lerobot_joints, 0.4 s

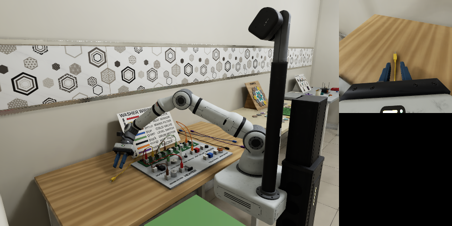R joints -28 57 69 56 68 60, 572 470 873, -37 67 -64, 88 48 0, 26. Torso joints 455. Base. Camera -384 958 1415, 72 -65 -25, -68 -73 -3
{"j1.pos": -28.3, "j2.pos": 57.4, "j3.pos": 69.5, "j4.pos": 56.0, "j5.pos": 67.9, "j6.pos": 59.9, "grip.pos": 23, "t1.pos": 455.0, "forward.pos": 0.0, "left.pos": 0.0, "turn_left.pos": 0.0}

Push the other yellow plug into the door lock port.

{"j1.pos": -29.2, "j2.pos": 57.6, "j3.pos": 70.1, "j4.pos": 56.8, "j5.pos": 66.5, "j6.pos": 59.8, "grip.pos": 23, "t1.pos": 455.0, "forward.pos": 0.0, "left.pos": 0.0, "turn_left.pos": 0.0}
